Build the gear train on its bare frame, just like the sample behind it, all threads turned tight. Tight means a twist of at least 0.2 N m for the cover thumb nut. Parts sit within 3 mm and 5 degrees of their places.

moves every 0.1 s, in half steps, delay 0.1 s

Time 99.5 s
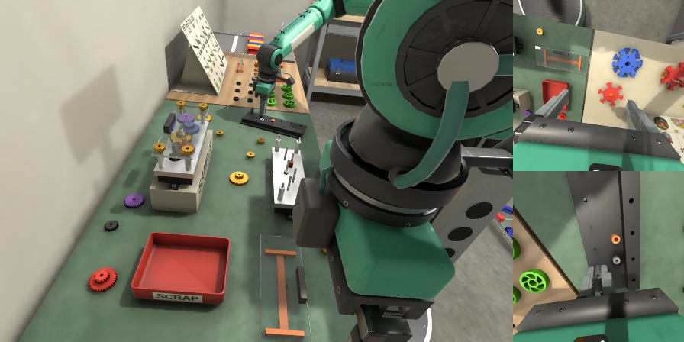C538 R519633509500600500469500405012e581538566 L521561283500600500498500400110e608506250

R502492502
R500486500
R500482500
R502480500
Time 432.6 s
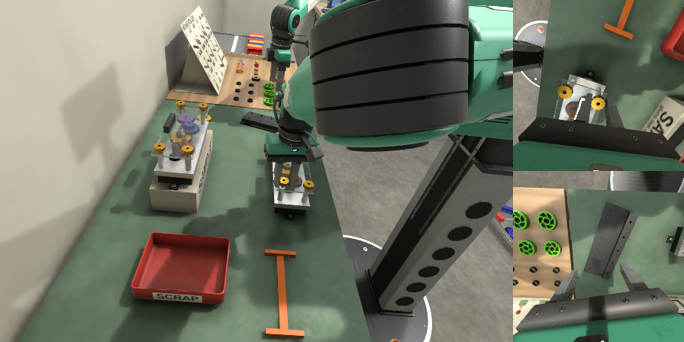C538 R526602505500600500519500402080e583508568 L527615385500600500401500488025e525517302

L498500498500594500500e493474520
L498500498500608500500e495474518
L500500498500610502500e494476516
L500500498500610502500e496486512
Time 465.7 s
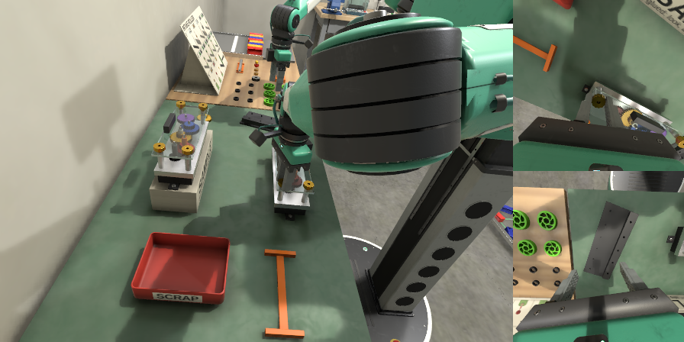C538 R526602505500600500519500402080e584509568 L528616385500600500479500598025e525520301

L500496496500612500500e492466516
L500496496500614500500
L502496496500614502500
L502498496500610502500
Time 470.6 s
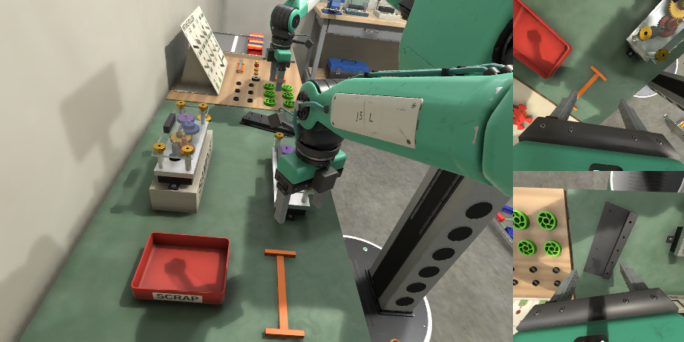C538 R526602505500600500519500402080e583508568 L530599346500600500585500552080e559508266

hold
hold
hold
hold
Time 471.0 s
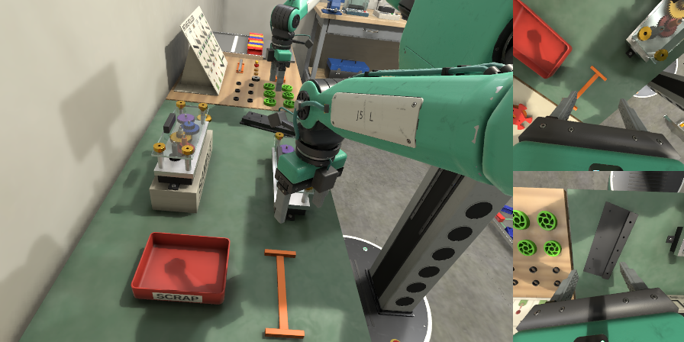C538 R526602505500600500519500402080e583508568 L530599347500600500585500552080e559508266

hold
hold
hold
hold
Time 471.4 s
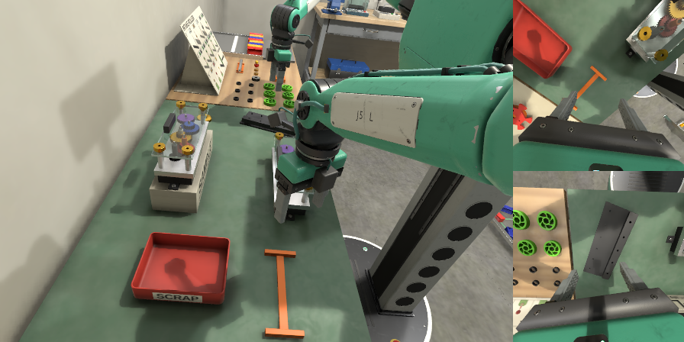C538 R526602505500600500519500402080e583508568 L530599347500600500585500552080e559508266

done
